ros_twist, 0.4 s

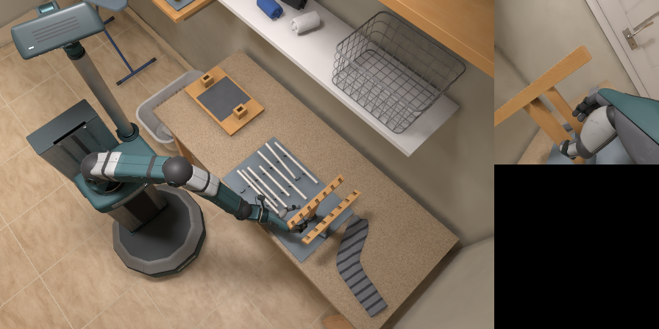R 646 479 125, 27 94 -21, 96 -27 0, 50, tips 15 14 124, 21 79 126, 4 79 125. Base. Camera 834 71 1531, -32 26 -91, 67 75 -3

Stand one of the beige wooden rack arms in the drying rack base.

twist: {linear: {x: 0.004, y: 0.007, z: -0.001}, angular: {x: 0.00, y: 0.00, z: -0.01}}
gripper: {position: 0.041}
thumb: {thumb_x: 0.000, thumb_y: 0.014, thumb_z: 0.000}
index: {index_x: 0.000, index_y: -0.012, index_z: 0.000}
middle: {middle_x: 0.000, middle_y: -0.013, middle_z: 0.000}
cmd_vel: {linear: {x: 0.000, y: 0.000}, angular: {z: 0.000}}
